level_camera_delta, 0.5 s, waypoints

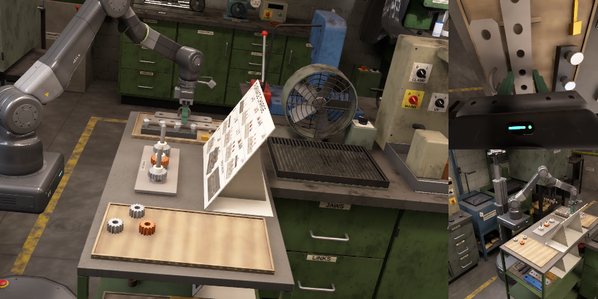R -57 693 1783, 0 100 0, 4 0 -100, 40. Base. Camera 737, 5 41 91, 99 -13 0

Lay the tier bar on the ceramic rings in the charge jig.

R500502500500500500515 B500500500
